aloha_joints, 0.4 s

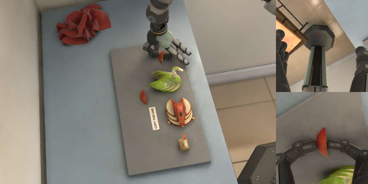R joints -2 114 -87 100 -1 16 -19, 84 -679 14, -1 3 -100, -35 94 3, 16, tips 0 -18 129, 23 100 131, 0 15 130, -23 100 131. L joints 126 7 -107 95 -74 34 -93, 485 -19 333, 0 0 -100, 0 -100 0, 126, tips 0 76 145, 23 -74 147, 0 -74 147, -23 -74 147. Torso joints 783. Base. Camera 883 -119 1270, -41 -36 -84, -57 82 -8
[2.199, 0.124, -1.871, 1.660, -1.297, 0.601, -1.617, 1.00, 0.000, 0.076, 0.145, 0.023, -0.074, 0.147, 0.000, -0.074, 0.147, -0.023, -0.074, 0.147, -0.037, 1.984, -1.511, 1.740, -0.023, 0.272, -0.338, 0.12, 0.000, -0.018, 0.129, 0.023, 0.100, 0.131, 0.000, 0.015, 0.130, -0.023, 0.100, 0.131, 0.783, 0.000, 0.000, 0.000]

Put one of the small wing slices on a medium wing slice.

[2.199, 0.123, -1.871, 1.659, -1.298, 0.602, -1.617, 1.00, 0.000, 0.076, 0.145, 0.023, -0.074, 0.147, 0.000, -0.074, 0.147, -0.023, -0.074, 0.147, -0.037, 1.982, -1.511, 1.738, -0.023, 0.273, -0.338, 0.08, 0.000, -0.017, 0.127, 0.023, 0.098, 0.132, 0.000, 0.010, 0.128, -0.023, 0.098, 0.132, 0.783, 0.000, 0.000, 0.000]
